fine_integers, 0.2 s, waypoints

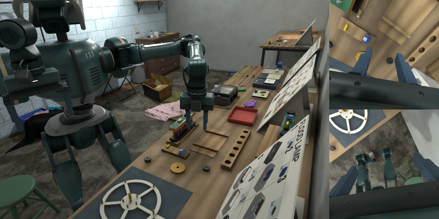R 379 -161 1082, 0 0 -100, 0 -100 0, 110. L 479 279 930, -1 0 -100, 76 65 0, 46. Base. Camera 969 -195 1328, -74 51 -44, 59 80 -6
37949,-16102,108225,-31406,-1,13,11000,47902,27907,93011,-13038,-28524,6,4623,0,0,0

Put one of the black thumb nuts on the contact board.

37950,-16078,108238,-31403,-8,5,11000,52619,25882,92829,-11682,-29175,-62,4623,-12,8,5
